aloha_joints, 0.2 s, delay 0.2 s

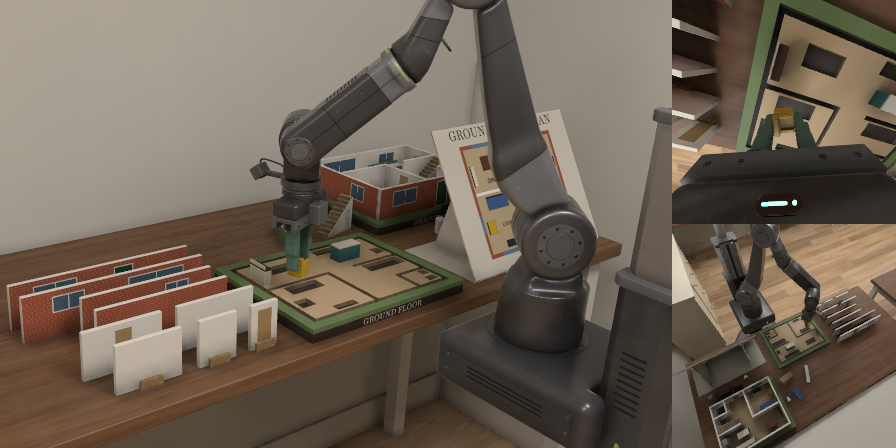R joints -47 31 101 -1 48 25, 391 256 884, 1 -1 -100, 39 -92 1, 27. Torso joints 410. Base. Camera -667 1121 1460, 70 -63 -35, -65 -76 6
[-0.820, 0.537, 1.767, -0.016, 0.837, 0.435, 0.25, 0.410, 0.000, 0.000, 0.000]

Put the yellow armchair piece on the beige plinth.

[-0.935, 0.538, 1.837, 0.002, 0.768, 0.929, 0.16, 0.410, 0.000, 0.000, 0.000]
